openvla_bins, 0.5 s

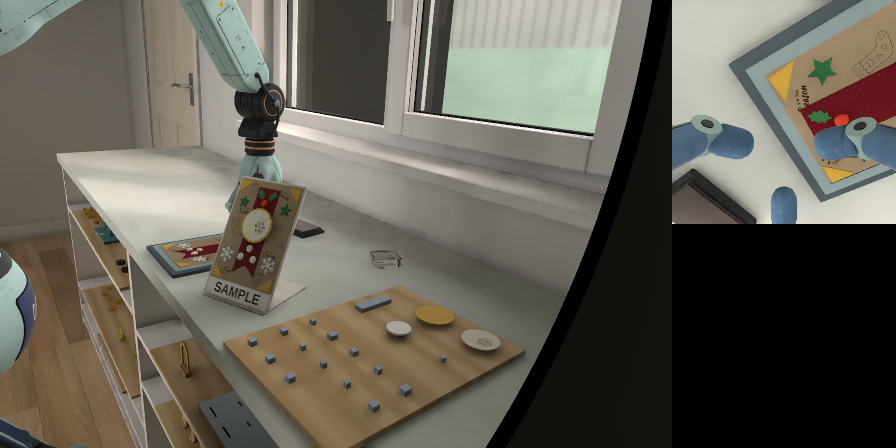R -160 0 1013, -5 95 31, -91 -17 37, 44, tips 0 -30 133, 26 15 132, -26 15 132. Base. Camera 373, 4 -95 -31

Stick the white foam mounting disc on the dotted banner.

212 142 89 128 131 129 79 128 128 128 128 128 128 128 128 128 128 128 128
